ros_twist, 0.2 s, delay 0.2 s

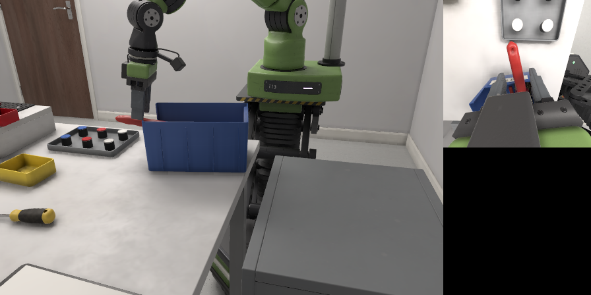R 441 -305 116, 3 -15 -99, -98 -20 0, 47. Camera 1198 106 380, -88 -24 -40, -26 97 -1

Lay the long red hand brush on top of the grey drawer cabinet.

twist: {linear: {x: 0.001, y: -0.002, z: -0.056}, angular: {x: 0.00, y: 0.00, z: 0.00}}
gripper: {position: 0.047}
